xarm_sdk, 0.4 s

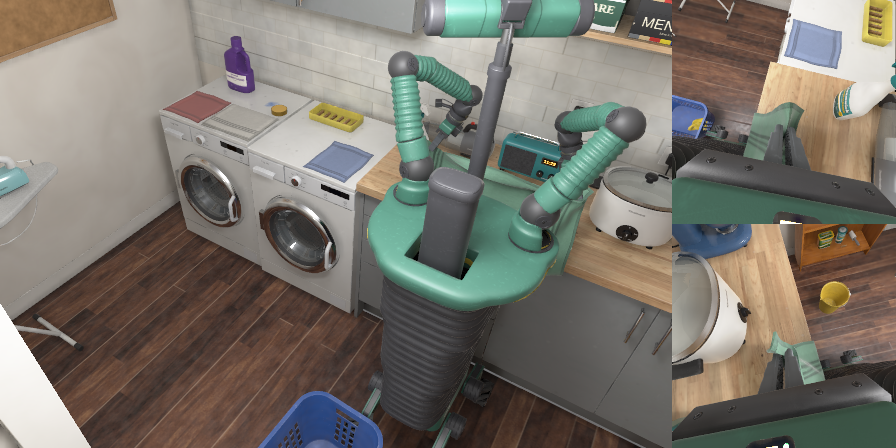R 378 -267 1136, -1 -42 -91, -100 1 1, 6. L 378 269 1135, -1 41 -91, 100 0 -1, 7. Base. Camera -1240 -322 2205, 64 40 -66, 54 -84 1
right.set_servo_cartesian([377.9, -266.6, 1135.8, 179.3, -25.0, -90.2])
right.set_gripper_position(48)
left.set_servo_cartesian([377.8, 269.2, 1135.0, -179.2, -24.1, 89.9])
left.set_gripper_position(56)
base.move(0.0, 0.0, 0.0)

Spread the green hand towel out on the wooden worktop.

right.set_servo_cartesian([453.0, -264.5, 1078.8, 180.6, -32.1, -90.6])
right.set_gripper_position(44)
left.set_servo_cartesian([452.4, 271.0, 1079.9, -180.7, -28.1, 90.1])
left.set_gripper_position(62)
base.move(-0.1, -0.1, 0.0)
